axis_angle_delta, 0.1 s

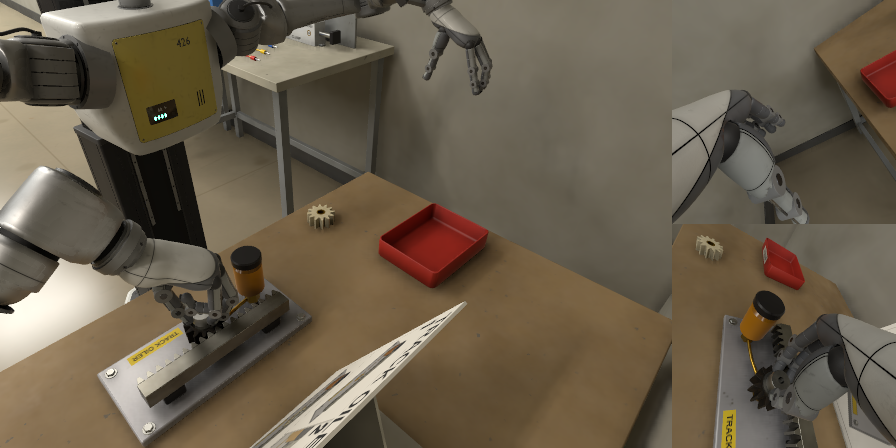R 578 -329 73, 0 0 -100, 62 78 0, 17, tips 16 34 133, 26 69 135, 6 65 134, -11 43 68. L 607 364 211, 0 0 -100, -100 0 0, 104, tips 9 10 133, 25 -112 135, 7 -113 135, -11 -113 131. Base. Camera 967 -545 542, -47 64 -61, 80 60 1

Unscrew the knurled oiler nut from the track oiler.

right position: 0.0 0.1 0.0; rotation: 0.00 0.00 1.00 27.5; gripper: 0.2; thumb: 0.2 2.9 -1.2; index: -0.3 -1.7 -0.6; middle: 0.0 -1.2 -0.6; ring: 0.0 0.0 -0.3
left position: 0.0 0.0 0.0
base: 0.0 0.0 0.0
